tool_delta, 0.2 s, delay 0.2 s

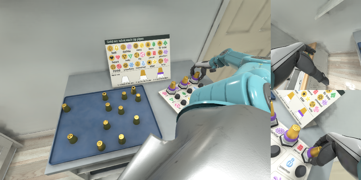R 404 521 628, 0 100 0, -48 0 88, 39, tips 15 20 124, 21 74 125, 4 74 125. L -506 -21 29, 0 100 0, 79 0 -62, 96, tips 15 12 123, 21 -106 124, 4 -106 125. Base. Head -52 46. Camera 1405, 0 72 69, 100 0 0

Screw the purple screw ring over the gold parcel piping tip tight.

R501500501500500508485t501514497i499490498m501495499 L500500500 B500500500
